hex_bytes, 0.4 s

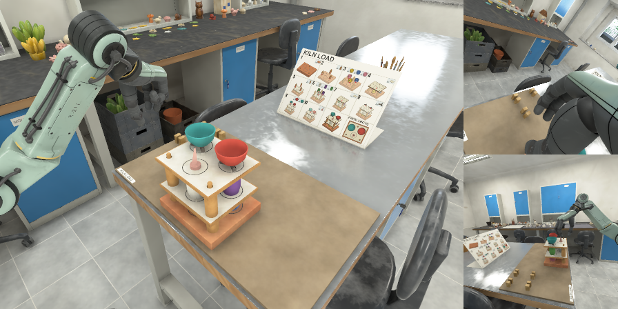R -213 342 639, -4 99 13, 25 -11 96, 45, tips 19 24 148, 31 88 150, 8 88 149, -14 48 79. Base. Camera 645, 0 60 80, 100 0 0

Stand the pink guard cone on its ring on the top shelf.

done
